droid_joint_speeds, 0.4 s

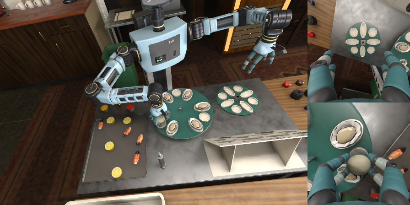R joints 76 57 -79 121 -97 94 -37, 406 -192 107, 0 0 -100, 18 -98 0, 37, tips 19 -26 130, 19 27 131, -19 27 131, -19 -26 130. L joints 110 68 -88 98 -80 109 -59, 451 355 272, 0 0 -100, 0 -100 0, 112, tips 19 66 131, 19 -66 131, -19 -66 131, -19 66 131. Torso joints 659. Base. Camera 864 -310 824, -63 14 -77, 39 91 -15

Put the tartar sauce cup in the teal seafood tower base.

[-0.07, 0.01, -0.05, 0.00, -0.09, -0.07, 0.00, 0.80, 0.000, 0.000, 0.000, 0.000, 0.000, 0.000, 0.000, 0.000, 0.000, 0.000, 0.000, 0.000, 0.00, 0.00, 0.00, 0.00, 0.00, 0.00, 0.00, 0.00, 0.000, 0.000, 0.000, 0.000, 0.000, 0.000, 0.000, 0.000, 0.000, 0.000, 0.000, 0.000, 0.000, 0.000, 0.000, 0.000]
